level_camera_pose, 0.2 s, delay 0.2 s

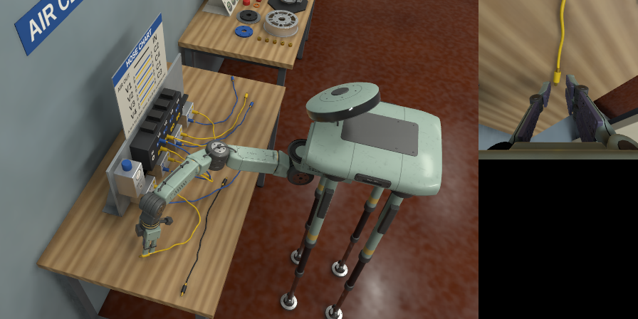R -282 1454 790, -18 98 -9, 46 0 -89, 27. Base. Camera 1528, 3 76 64, 100 -4 0
R430863448482598491546500411027 B500500500

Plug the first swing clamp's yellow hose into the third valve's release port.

R429864448482598491546500411027
